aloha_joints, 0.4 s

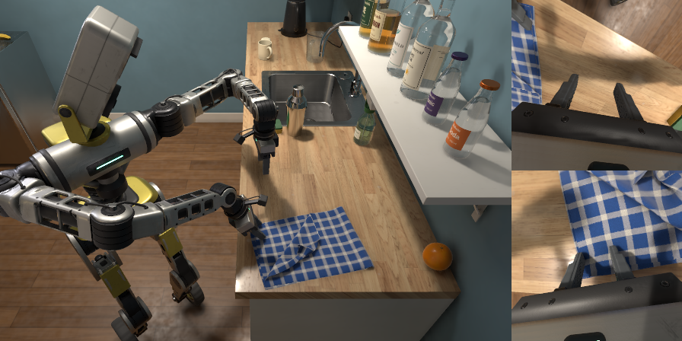R joints 92 -21 -109 67 -100 47 40, 410 266 928, 27 43 -86, 84 -54 0, 42. L joints 95 99 -84 125 96 -99 83, 284 412 1032, 0 0 -100, -84 54 0, 60. Torso joints 437. Camera 859 -202 1775, -52 52 -68, 71 71 0
[1.653, 1.736, -1.458, 2.185, 1.671, -1.736, 1.457, 0.54, 1.601, -0.373, -1.904, 1.175, -1.745, 0.826, 0.691, 0.39, 0.437]

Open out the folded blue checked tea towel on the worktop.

[1.654, 1.734, -1.457, 2.182, 1.671, -1.738, 1.457, 0.54, 1.591, -0.378, -1.905, 1.158, -1.735, 0.828, 0.669, 0.22, 0.436]
